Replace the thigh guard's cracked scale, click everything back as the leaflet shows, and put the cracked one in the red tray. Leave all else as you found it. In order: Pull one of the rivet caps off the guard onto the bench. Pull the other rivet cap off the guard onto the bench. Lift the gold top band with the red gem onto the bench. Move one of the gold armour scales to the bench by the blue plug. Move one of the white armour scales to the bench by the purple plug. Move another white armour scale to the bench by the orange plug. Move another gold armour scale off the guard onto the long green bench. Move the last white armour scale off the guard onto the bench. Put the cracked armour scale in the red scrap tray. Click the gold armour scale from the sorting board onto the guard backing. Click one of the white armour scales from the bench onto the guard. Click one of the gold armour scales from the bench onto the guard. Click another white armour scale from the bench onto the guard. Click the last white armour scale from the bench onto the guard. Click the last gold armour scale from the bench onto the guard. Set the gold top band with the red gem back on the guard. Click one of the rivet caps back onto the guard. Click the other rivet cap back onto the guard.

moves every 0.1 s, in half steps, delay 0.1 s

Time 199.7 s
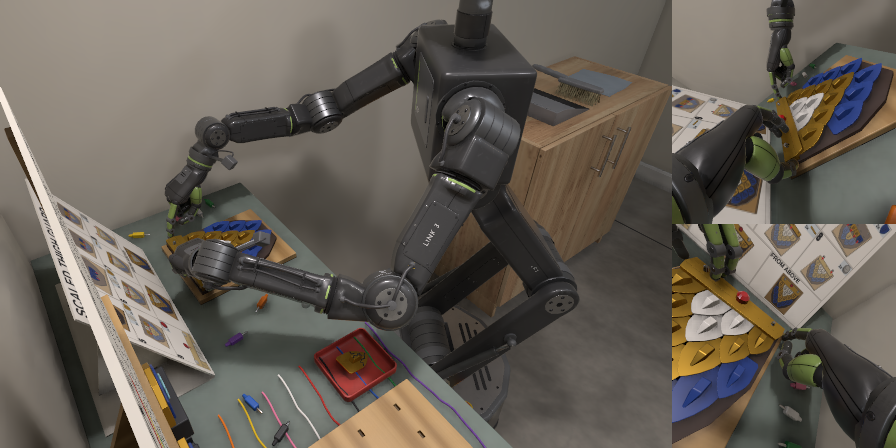C539 R407680481500600500424500435000t533578594i532611621m505540564r490537559l478538555e488637538 L427678428484597521559526423046t515480623i523419625m506420625r490460566l478461560e519651387

R500494508i497499500 L505494497
R502488502i498499500 L504488501
R504474501 L503474503t500502500
R506462501 L503462503
R519462508500498502500e499498524 L511458505497500497500
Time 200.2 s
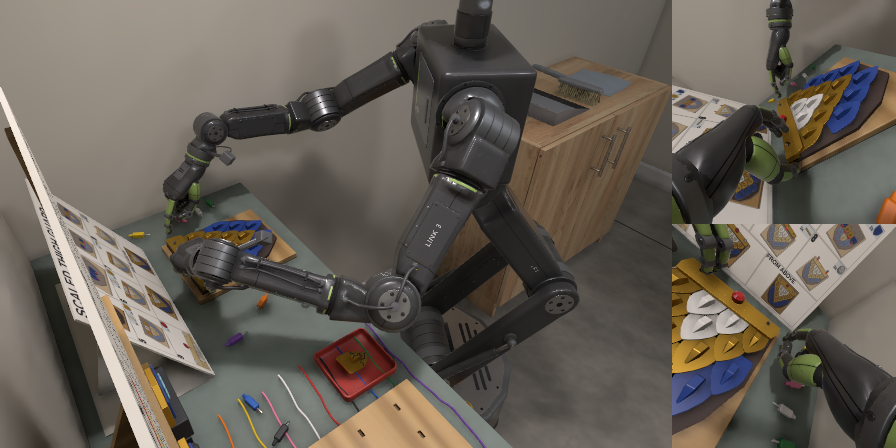C539 R407677481500600500424500435000t533578594i529610621m505540564r490537559l478538555e488636539 L428674428484597521559526423052t515486624i523419625m506420625r490460566l479461560e519650386

R535472518500494502500 L523462505493500494500
R549490527498492502500 L536474506486500491500
R557500531498492502500 L543488508482502488500
R551504530498494502500 L548492507481502485500
R538504523498494502500 L548494507483500486500
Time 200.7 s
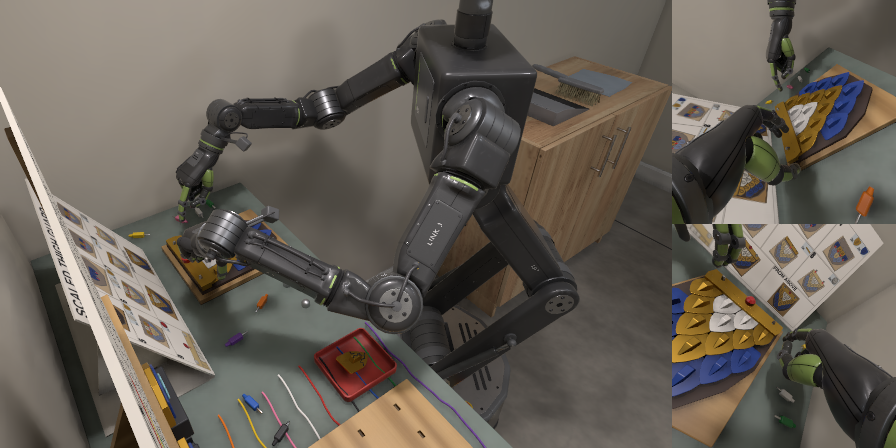C539 R419673488498600498428497430000t533578594i529610621m505540564r490537559l478538555e493643552 L438667428494599508560510421052t515487624i523419625m506420625r490460566l479461560e519647382

R520502513 L538496506486500489500
R507500504 L526498504490502492500
L514496503
L506496501498500498500
hold
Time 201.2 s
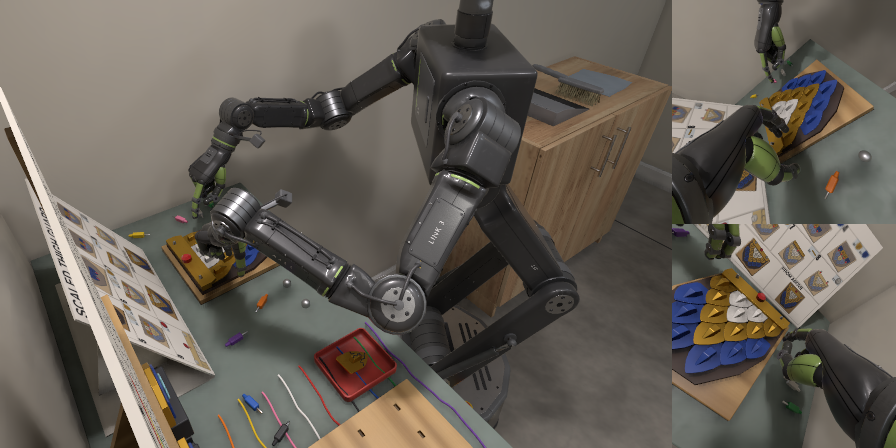C539 R421674489498600498429497429000t533578594i529610621m505540564r490537559l478538555e495645555 L444667429500600500560500420052t515487624i523419625m506420625r490460566l478461560e520645380

hold
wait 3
R503498503 L503496503
hold
L503498503
hold
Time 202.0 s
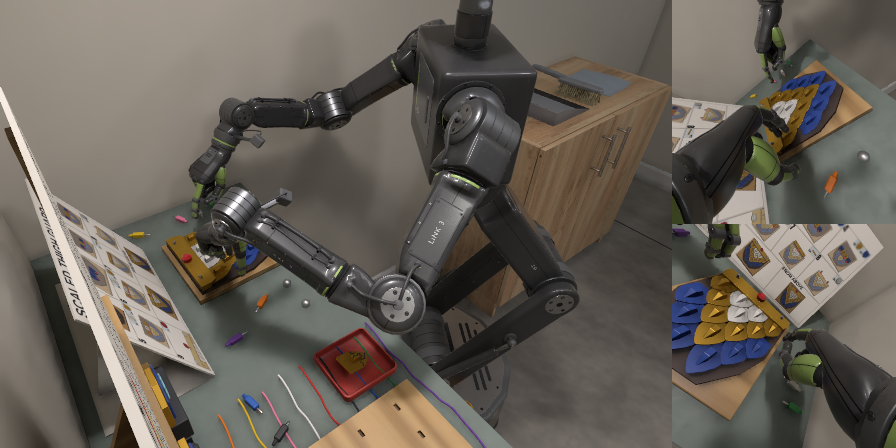C539 R421673489498600498429497429000t533578594i529610621m505540564r490537559l478538555e495645555 L444667429500600500560500420052t515487624i523419625m506420625r490460566l479461560e520645380

L502498502
Lt500501500i500499500m500501500
Lt500506501i499493502m499510497
R502496500 Lt500515501i496485501m498529479
Lt500521499i495479499m499535460
Lt500519498i494483497m501523460
Li495489498m501510473
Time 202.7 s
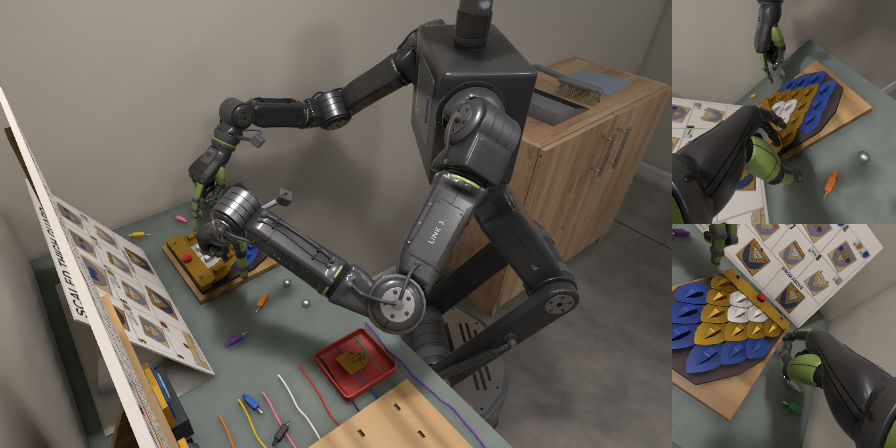C539 R421673489498600498429497429000t533578594i529610621m505540564r490537559l478538555e495645555 L444667429500600500560500420062t515504625i519401626m505453596r490460566l478461560e520645380

Lm501502486
Lm500501493
hold
L514500503
L531504507
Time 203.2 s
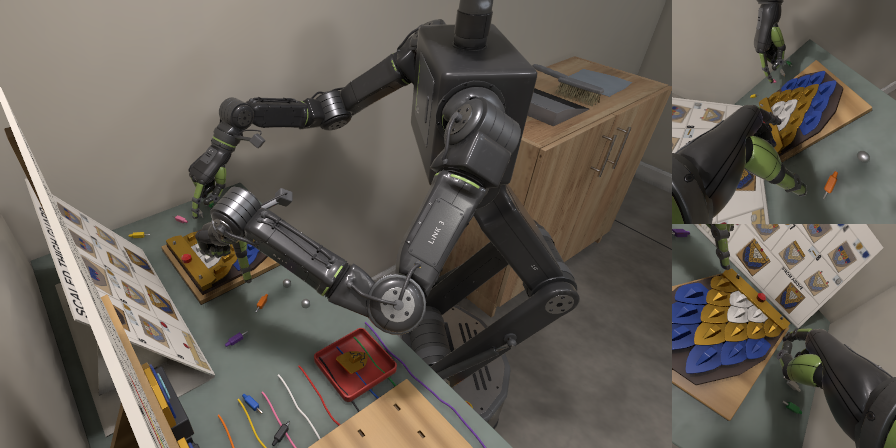C539 R421673489498600498429497429000t533578594i529610621m505540564r490537559l478538555e495645555 L444667429500600500560500420071t515512623i515395624m506457575r490460566l478461560e520646380

L554510508
L575516511e558518480
L583522513t500489501i500512501
L577530511
L559536509t500487500i500513500
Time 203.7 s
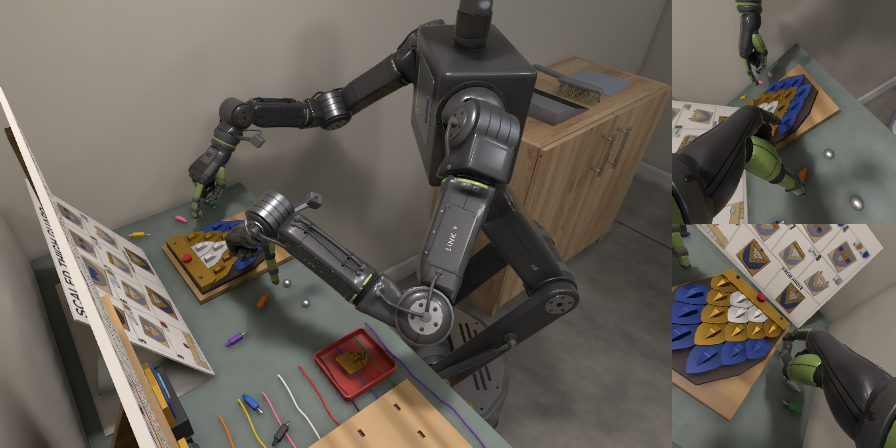C539 R422673489498600498429497429000t533578594i529610621m505540564r490537559l478538555e495645555 L461672431500600500560500420062t515507624i515402626m506457575r490460566l478461560e536649374

L538542506t500490496i500511489
L519544506t500488490i500513483
L507542506t501487484i501511484
L502530502t501491486i501510491
L502514502t501489491i501510498
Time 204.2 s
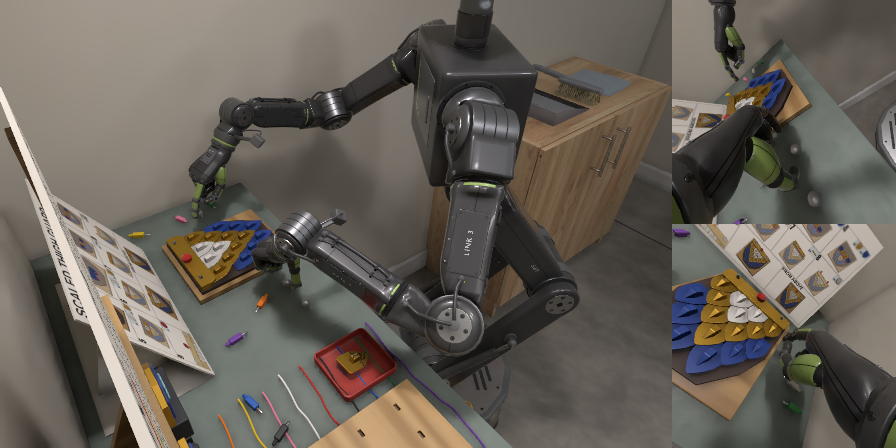C539 R421673489498600498429497429000t533578594i529610621m505540564r490537559l478538555e495645554 L468684432500600500560500420030t516485610i516423608m506457575r490460566l478461560e543652374

Lt500493497i500501499
L502500502t500493498i501504498m500500498r500499499l500500499
Lt500498500i500503500m500500499r500499500l501500500
L502498500t500499500
Lt500499500i500502501r500500501
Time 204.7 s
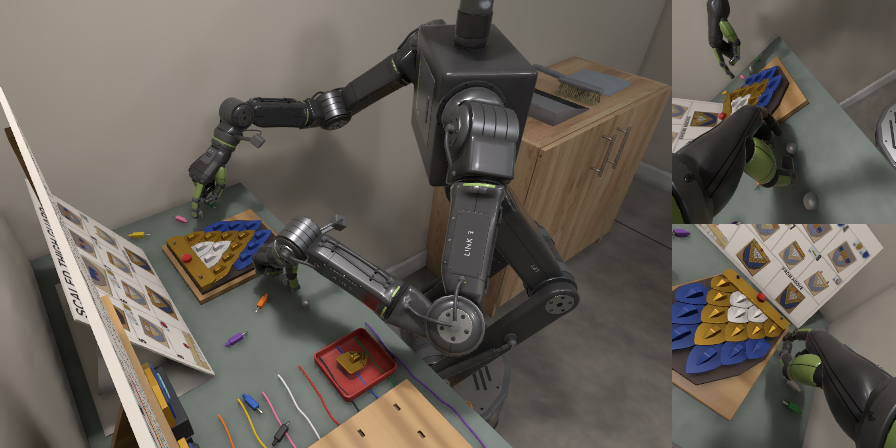C539 R421673489498600498429497429000t533578594i529610621m505540564r490537559l478538555e495645554 L468685433500600500560500420019t516477606i517430607m506457574r490460566l479461559e543652374

Lt500498499i500502499
Lt501491497i502509496m501500498r500500498l500500498
L503504503t501498499i501503499m501500500r500500499l500500499
L505514503t501500501i500498501m500500501r500500501l500500501
L506518501500500502500t500503502r500500501l500500501
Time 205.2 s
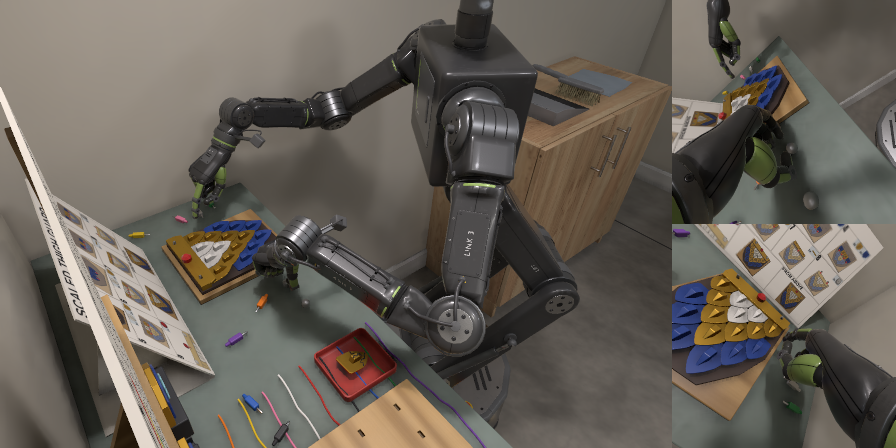C539 R421673489498600498429497429000t533578594i529610621m505540564r490537559l478538555e495645555 L468686432500600500560500420011t517472605i518436606m507457573r490460565l479461559e544652375

L504516501r500500501
L502510500
hold
hold
Lt500495500i500505501
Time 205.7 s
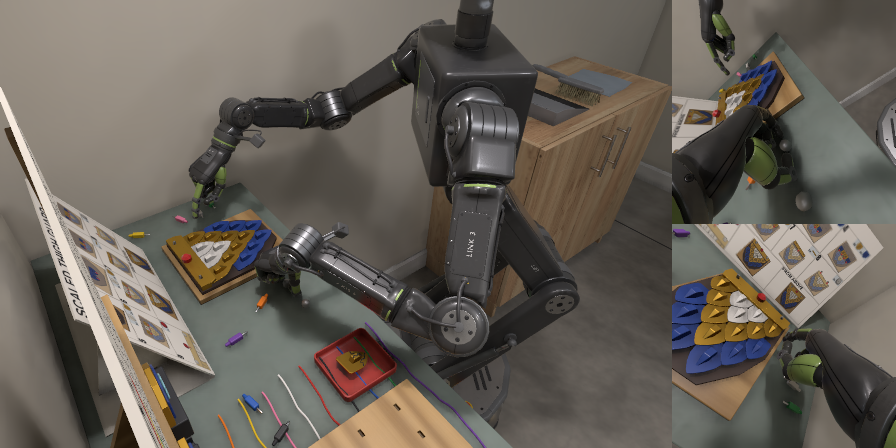C539 R421673489498600498429497429000t533578594i529610621m505540564r490537559l478538555e495645555 L469689432500600500560500420015t517475607i518432607m506457574r490460566l479461560e545653375

hold
Li500505500
Li501506500
Li501506500
Lt501499500
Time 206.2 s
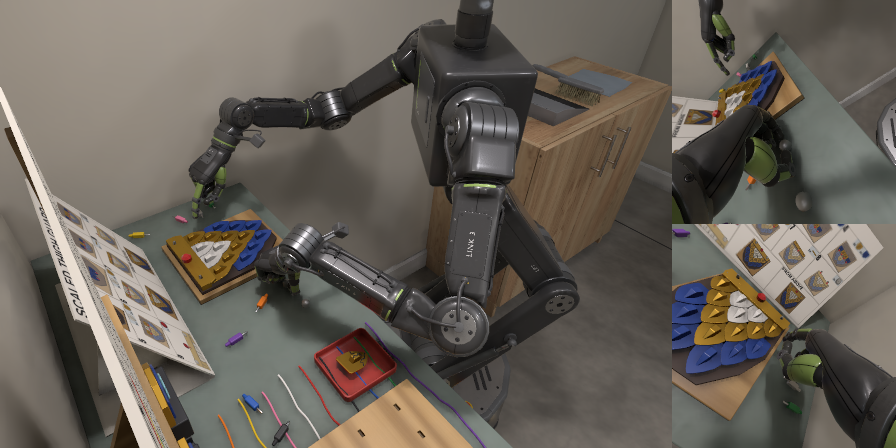C539 R421673489498600498429497429000t533578594i529610621m505540564r490537559l478538555e495645555 L469689432500600500560500420007t517469607i518439609m506457574r490460566l479461560e545653375

Lt500498500i500501500
Lt500497498i500504497m500500499r500500499l500500499
Lt500493496i501508495m500500497r500500497l501500497
Lt501491495i502511494
Lm500500497r500500497
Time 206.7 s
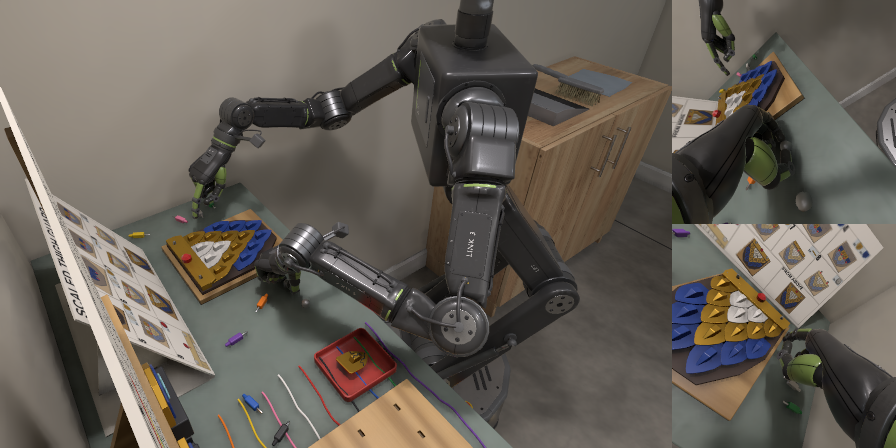C539 R421673489498600498429497429000t533578594i529610621m505540564r490537559l478538555e495645554 L469689432500600500560500420004t518468606i518441608m506457572r490460564l479461557e545653375

Lt501490496i502512494m500500497r500500497l501500497
Lm500500497
Lm500500497r500500497
Lt500490495m500500497r500499497l500500498
hold
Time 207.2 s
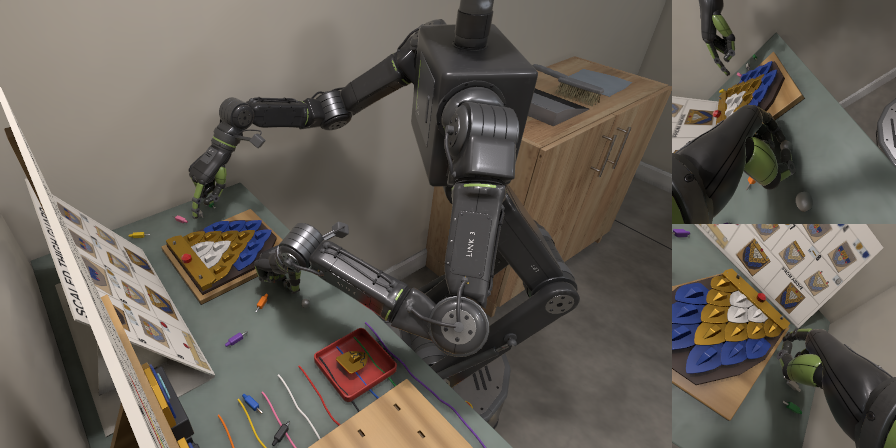C539 R421673489498600498429497429000t533578594i529610621m505540564r490537559l478538555e495645554 L469689432500600500560500420004t518468606i518441609m506457567r490460559l479461554e545653375

L502494500m500500497r500499497l500499498
L502484500
L502466502
L500448502m500499498r500499499l500499499
L493430503
